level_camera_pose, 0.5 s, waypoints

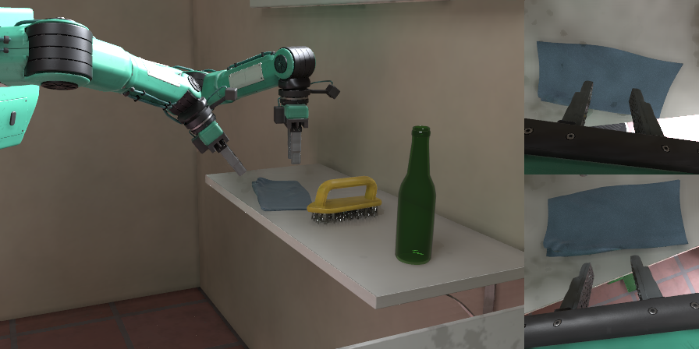R -54 321 1356, 59 80 12, 18 1 -98, 46. L 73 298 1366, 1 100 0, 9 0 -100, 46. Camera 1262, 0 24 97, 100 0 0
R486580589559580512518501402046 L518575592501600500509500400046

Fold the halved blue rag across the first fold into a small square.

R500593591557582509515500401046 L520595593501600500511500401046
